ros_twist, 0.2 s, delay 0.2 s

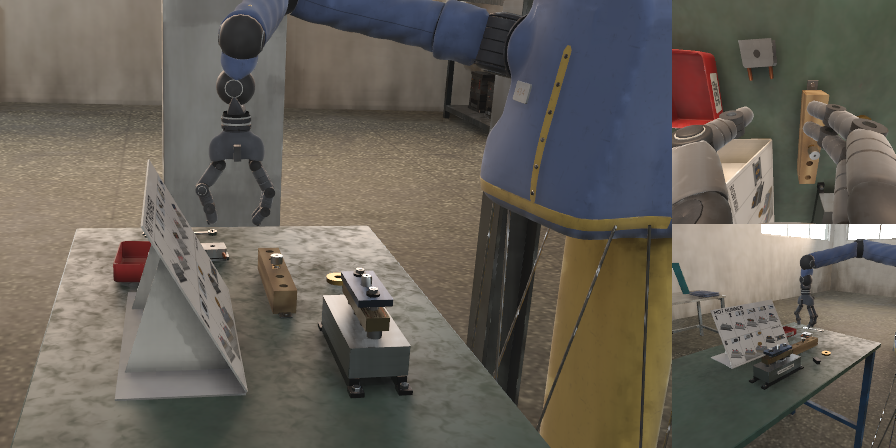R 708 -223 126, -4 0 -100, -97 25 4, 69, tips 0 -53 177, 15 40 178, -15 38 178. Base. Camera 1184 1356 604, -39 -88 -29, -92 39 5

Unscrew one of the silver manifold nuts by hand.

twist: {linear: {x: -0.051, y: 0.218, z: 0.039}, angular: {x: -0.05, y: 0.00, z: -1.33}}
gripper: {position: 0.033}
thumb: {thumb_x: 0.000, thumb_y: 0.034, thumb_z: 0.000}
index: {index_x: 0.000, index_y: -0.042, index_z: 0.000}
middle: {middle_x: 0.000, middle_y: -0.037, middle_z: 0.000}
cmd_vel: {linear: {x: 0.000, y: 0.000}, angular: {z: 0.00}}
